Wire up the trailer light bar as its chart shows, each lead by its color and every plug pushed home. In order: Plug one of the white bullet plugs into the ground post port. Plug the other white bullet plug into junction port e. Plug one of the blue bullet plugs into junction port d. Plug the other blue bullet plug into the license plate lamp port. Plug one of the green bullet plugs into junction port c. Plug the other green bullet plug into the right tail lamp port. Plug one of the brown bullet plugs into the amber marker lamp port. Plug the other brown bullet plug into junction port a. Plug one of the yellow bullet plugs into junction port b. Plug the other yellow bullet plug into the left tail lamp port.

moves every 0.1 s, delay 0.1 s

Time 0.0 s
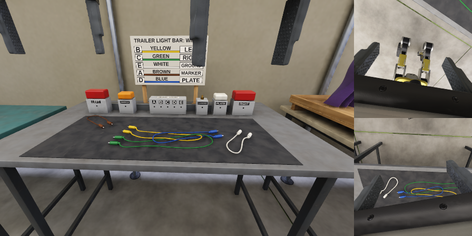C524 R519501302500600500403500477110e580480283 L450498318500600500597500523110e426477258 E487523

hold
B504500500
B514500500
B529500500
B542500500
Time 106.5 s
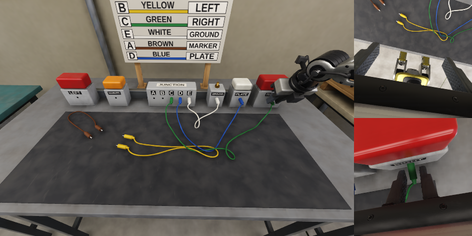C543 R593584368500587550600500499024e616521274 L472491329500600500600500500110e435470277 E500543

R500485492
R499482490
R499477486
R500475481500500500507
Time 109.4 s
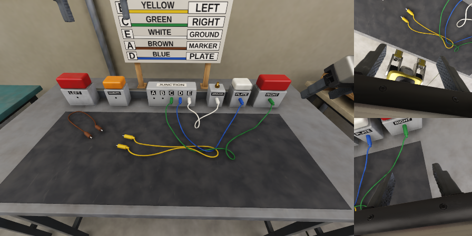C543 R594555335501586550600500498066e627524246 L461514332503599488597499522083e419476280 E500543

L485528503495492499494
L487529502495492499500
L488529502496492499495e488509502
L487529503496492499500e487511503
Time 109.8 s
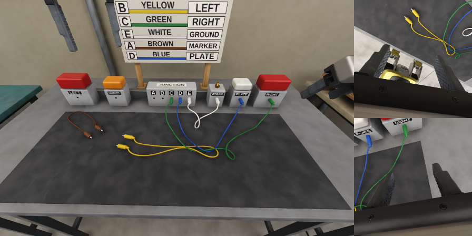C543 R594555335501586550600500498066e627524246 L455527333507598482594500534072e413481282 E500543

L486528504496492498495e484518506
L486528504496492498500e484519506
L486528504496492498494
L487528503496492498500e485520505
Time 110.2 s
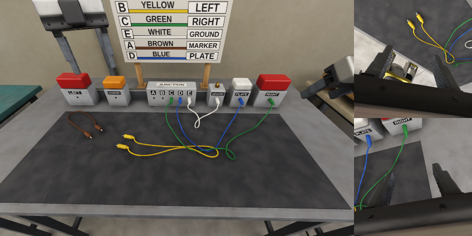C543 R594555335501586550600500498066e627524246 L449540334512596477589500546061e407489284 E500543

L486528504496491498495e484522505
L486528504496491497500e487518504
L487528504497492497494e488518503
L487528504497492498500e489519503
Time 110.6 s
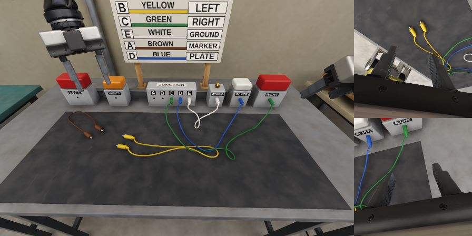C543 R594555335501586551600500498066e627524246 L443552336519594473582500557050e401498286 E500543

L487529505497492498495e490521503
L487529504497492497500
L487529503496492497494
L487528504497492497500e491521502
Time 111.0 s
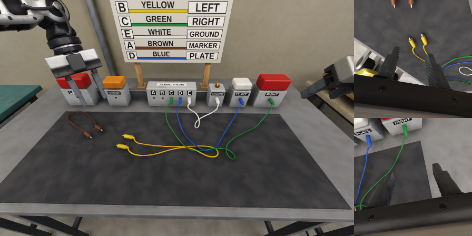C543 R594555335501586550600500498066e627524246 L437565337526592471575500567039e397506287 E500543

L487528504497492497495e491524502
L487528504497492496500e493521501
L488528504497492497496
L489525504498493497500
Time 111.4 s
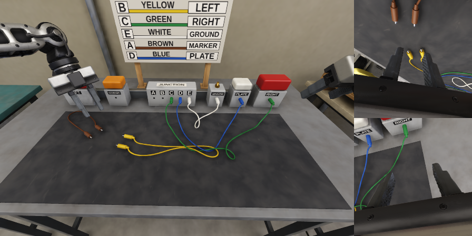C543 R594555335501586550600500498066e627524246 L432577339535589470566500575030e394515288 E500543

L491521503498494497500
L494515503499495498500
L496510502
L498505501500499500500
